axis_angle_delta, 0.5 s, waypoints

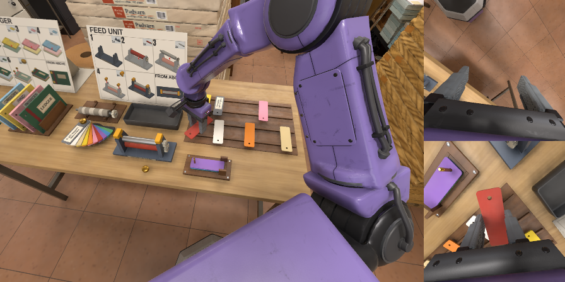R 515 -180 85, 0 0 -100, 93 37 0, 39. L 371 416 253, 0 0 -100, 0 100 0, 94. Base. Head -27 56. Camera 113 -32 617, 50 -25 -83, -45 -89 0

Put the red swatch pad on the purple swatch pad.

right position: -7.2 1.7 0.6; rotation: 0.00 0.00 -1.00 36.4; gripper: 3.4
left position: 0.0 0.0 0.0
base: 0.0 0.0 0.0
